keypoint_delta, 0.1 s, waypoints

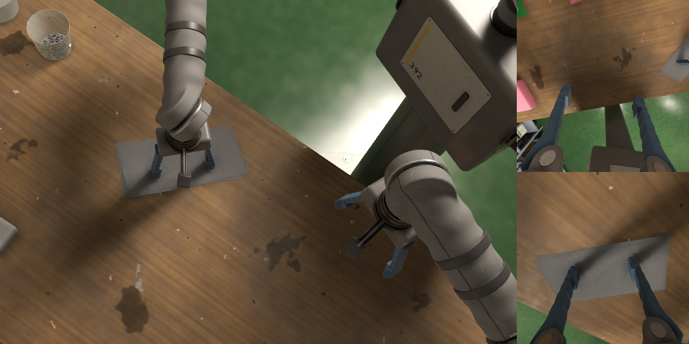R -24 1243 480, 0 100 0, -98 0 -22, 99. L 296 1003 273, 0 100 0, -55 0 83, 124. Camera 1261, 10 93 35, 99 -11 0

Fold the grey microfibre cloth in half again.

R549502560502500455500500548 L500500500
